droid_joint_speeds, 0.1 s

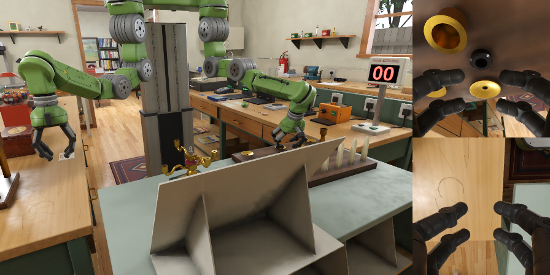R joints 47 -12 73 53 117 152 -20, 372 -508 1030, 0 0 -100, 0 100 0, 29, tips 18 -23 147, 18 22 147, -18 22 147, -18 -22 147. L joints 11 7 70 7 34 -128 103, 478 325 930, -35 14 -93, -36 -93 0, 35, tips 19 26 131, 18 -25 131, -18 -26 131, -18 25 131. Torso joints 814. Base. Camera 1216 -419 1321, -84 42 -33, 45 89 -2

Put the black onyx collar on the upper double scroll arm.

[0.00, 0.00, 0.00, 0.00, 0.00, 0.00, 0.00, 0.77, 0.000, 0.000, 0.000, 0.000, 0.000, 0.000, 0.000, 0.000, 0.000, 0.000, 0.000, 0.000, -0.02, 0.08, -0.29, 0.05, -0.13, 0.24, -0.09, 0.72, 0.000, 0.000, 0.000, 0.000, 0.000, 0.000, 0.000, 0.000, 0.000, 0.000, 0.000, 0.000, 0.000, 0.000, 0.000, 0.00]
